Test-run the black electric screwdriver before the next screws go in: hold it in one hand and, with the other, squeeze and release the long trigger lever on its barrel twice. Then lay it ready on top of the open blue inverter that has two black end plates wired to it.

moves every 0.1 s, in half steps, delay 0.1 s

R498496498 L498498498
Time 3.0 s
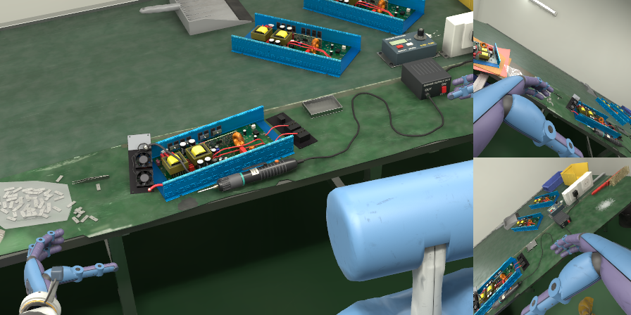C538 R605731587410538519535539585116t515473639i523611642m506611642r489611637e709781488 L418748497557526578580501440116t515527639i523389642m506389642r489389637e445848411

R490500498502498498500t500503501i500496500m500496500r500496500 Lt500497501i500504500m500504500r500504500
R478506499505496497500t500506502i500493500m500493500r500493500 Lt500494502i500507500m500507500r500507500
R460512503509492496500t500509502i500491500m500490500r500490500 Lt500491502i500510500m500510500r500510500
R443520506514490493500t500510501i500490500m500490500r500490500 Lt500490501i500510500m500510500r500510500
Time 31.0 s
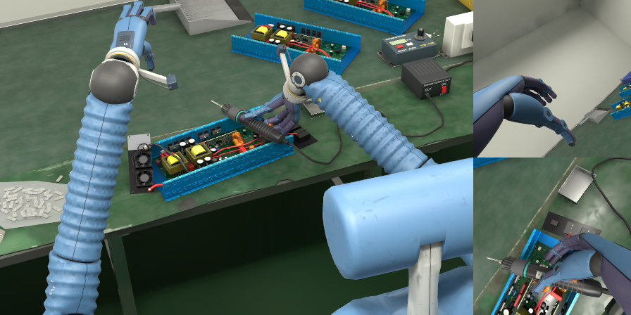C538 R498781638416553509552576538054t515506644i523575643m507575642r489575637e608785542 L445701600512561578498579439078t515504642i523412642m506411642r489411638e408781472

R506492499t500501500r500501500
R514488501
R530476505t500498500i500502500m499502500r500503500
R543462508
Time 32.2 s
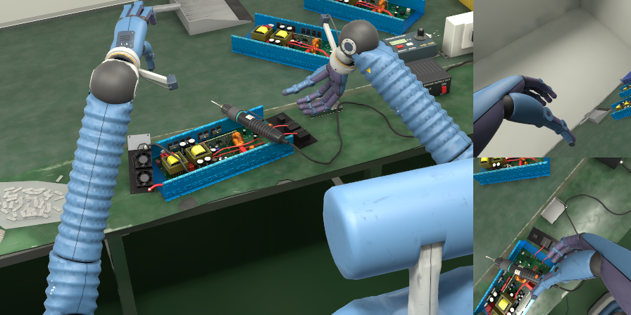C538 R527757629415553498547576545069t515500643i523583642m506583642r489585637e631778543 L446701600512561578498579439078t515504642i523412642m506411642r489411638e408781472

R545452471498488500500t500497499i500502500m500502500r500502500e541474501
R533468481498492500500t500495499i500504500m500504500r500504500e528482502
R517482489
R505492495500498500500
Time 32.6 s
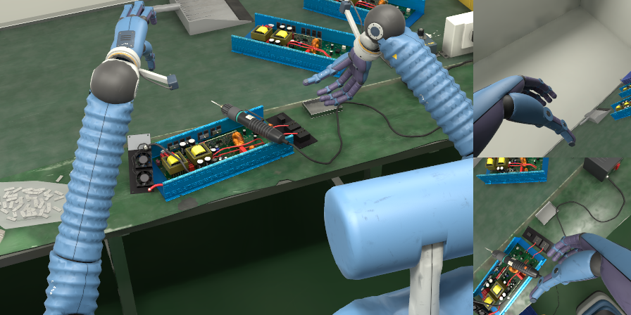C538 R536749624416553492544576548077t515496642i523587642m506588642r489588637e638775543 L446701600512561578498579439078t515504642i523412642m506411642r489411638e408781472

hold
L499496496
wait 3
R497496497
hold
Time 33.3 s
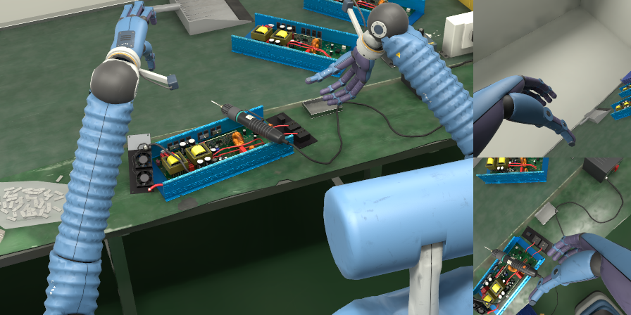C538 R536749624416553492543576548079t515494642i523588642m506589642r489589637e638774543 L446701600512561578498579439078t515504642i523412642m506411642r489411638e408781472

hold
hold
hold
hold
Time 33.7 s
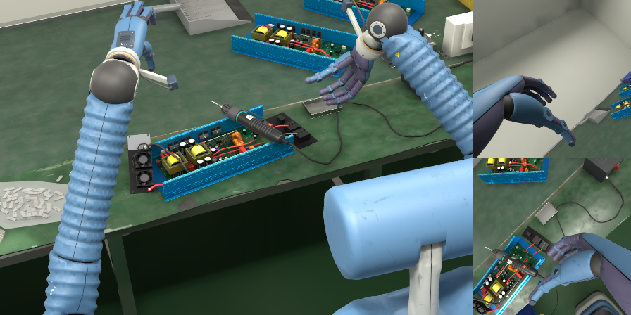C538 R536749624416553492543576548079t515494642i523588642m506589642r489589637e638774543 L446701600512561578498579439078t515504642i523412642m506411642r489411638e408781472

hold
hold
hold
hold
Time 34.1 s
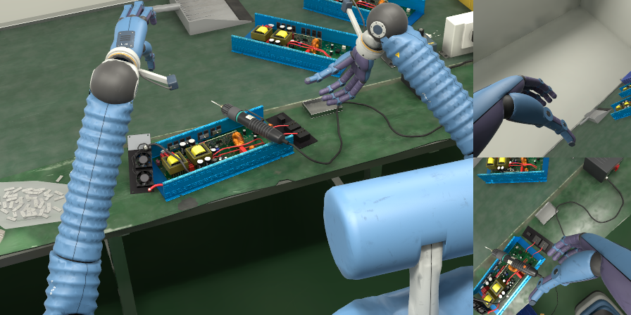C538 R536749624416553492543576548079t515494642i523588642m506589642r489589637e638774543 L446701600512561578498579439078t515504642i523412642m506411642r489411638e408781472

hold
hold
hold
hold
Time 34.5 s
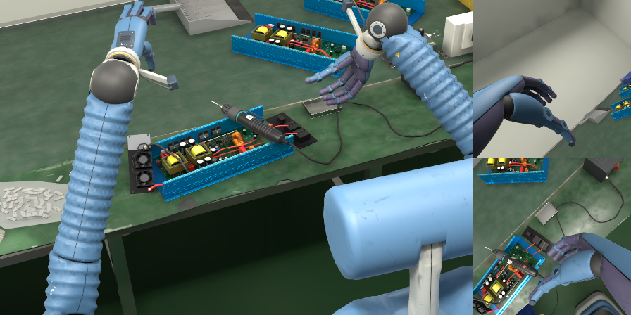C538 R536749624416553492543576548079t515494642i523588642m506589642r489589637e638774543 L446701600512561578498579439078t515504642i523412642m506411642r489411638e408781472

done
